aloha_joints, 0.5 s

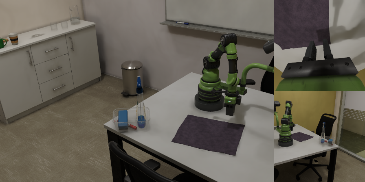R joints -54 39 127 -5 16 124, 151 210 96, 1 1 -100, -95 -30 -2, 23. Camera 1471 820 960, -64 -62 -46, -67 74 -6
[-0.950, 0.674, 2.208, -0.086, 0.281, 2.159, 0.24]

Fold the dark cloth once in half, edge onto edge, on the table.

[-1.007, 0.629, 2.350, -0.045, 0.183, 2.222, 0.24]
